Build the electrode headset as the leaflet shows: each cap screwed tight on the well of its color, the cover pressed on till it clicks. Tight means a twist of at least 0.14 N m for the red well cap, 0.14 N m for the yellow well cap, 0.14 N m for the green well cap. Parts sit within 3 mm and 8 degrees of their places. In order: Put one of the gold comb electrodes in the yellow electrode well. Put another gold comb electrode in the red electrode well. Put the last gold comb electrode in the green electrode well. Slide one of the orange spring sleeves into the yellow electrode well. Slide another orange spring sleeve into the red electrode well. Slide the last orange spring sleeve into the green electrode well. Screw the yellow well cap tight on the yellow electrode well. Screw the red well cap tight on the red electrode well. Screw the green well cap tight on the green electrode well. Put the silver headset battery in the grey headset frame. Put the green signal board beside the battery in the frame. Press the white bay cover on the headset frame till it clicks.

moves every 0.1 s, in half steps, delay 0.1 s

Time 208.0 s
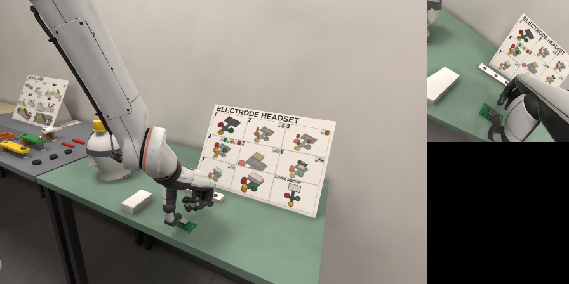C521 R480612382501600502554498584013t524542654i525591656m509562606r486557594l469555585e423456328

R497522499t500503500i500498500
R498516496t500505500i500496500
R499508498
R499502498t500503500i500496500
Rt500502500i500496500
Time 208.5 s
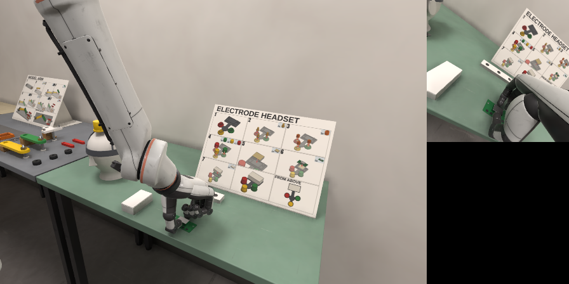C521 R480617381501600502554498584006t524547654i525587656m509562606r486557594l469555585e427459330

Ri500496500
Rt500503500i500496500
Rt500499500i500499500m500500499
Rt501502499i501498499m500500497r500501497l501501497
Rt501502498m500499495r500500496l501501496
Rt501504498i501496498r500500496
R500494500i500496499m500500495r500500496l501501496
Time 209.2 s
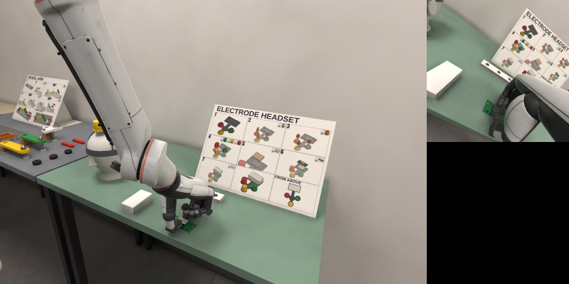C521 R480617381501600502554498584003t525548654i526584656m509562603r486557591l470556582e427459330

R497474499m500500495r500500496
R496448500i500497499r500501496l501501497
R494420505t500504499m500500496r500501496l500501497
R490404511m500500496r500501496l500501497
R483398521501498502500
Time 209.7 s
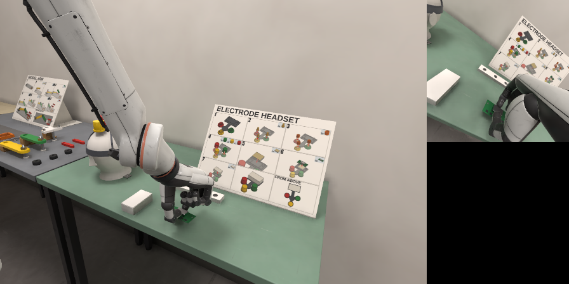C521 R479607382502600502554497584002t525548654i525583656m509561596r486558585l470557577e419453327

R475402527m500501497r500501497l500501497
R469410534498498501500
R469414543498498501500
R467420548i501496499m500501498r499502499
R469424552501498502500
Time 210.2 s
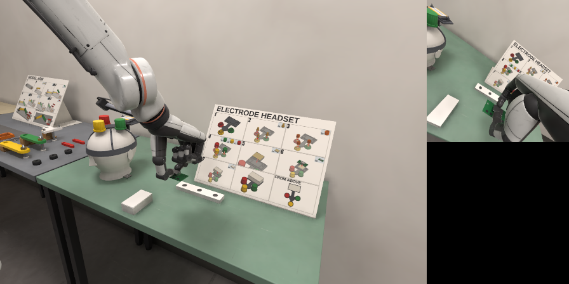C521 R473580390502600502553497585003t524549654i525583656m509563591r486559581l469559573e398443319

R461428559501496502500
R454432567
R449436572
R444440576501498502500
R442446579
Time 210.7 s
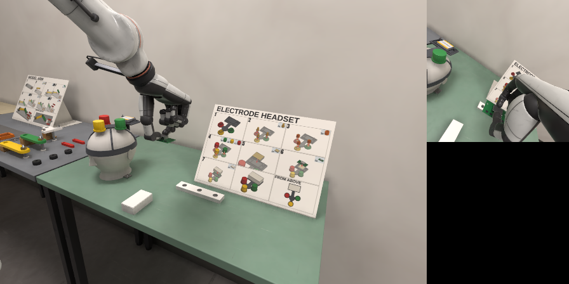C521 R461561407502600502551498586003t524549654i526583657m509563590r485560581l469559573e386440315

R441456582501498502500
R439464583501498502500
R441470582500496500500
R441478582
R437486584
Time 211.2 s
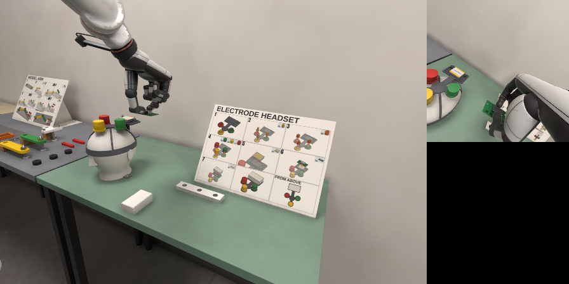C521 R445550430502600501549498587003t524549654i526583657m509563590r485560581l469559573e384440319

R434492587503498501500
R431496591
R433504590503498501500
R437514584503498501500
R446532571503498501500
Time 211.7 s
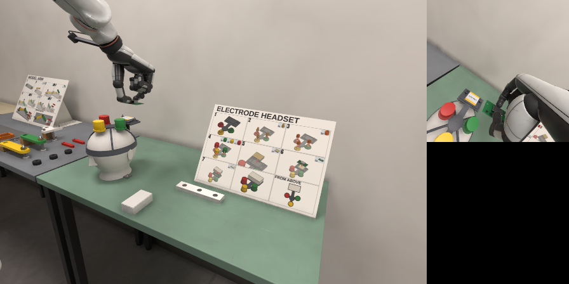C521 R427549455502600501548498588003t524549654i526583657m509563590r485560581l469559573e385444332

R455550560503498501500
R473556537
R487550515
R498530501
R501510497503498501500
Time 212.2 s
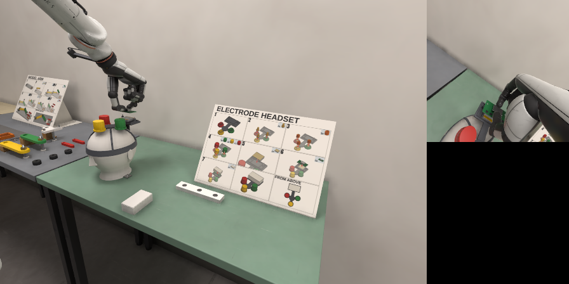C521 R416561469501600501547499588003t524549654i526583657m509563590r485560581l469559573e385450347

hold
hold
hold
hold
R503498497
R504498494
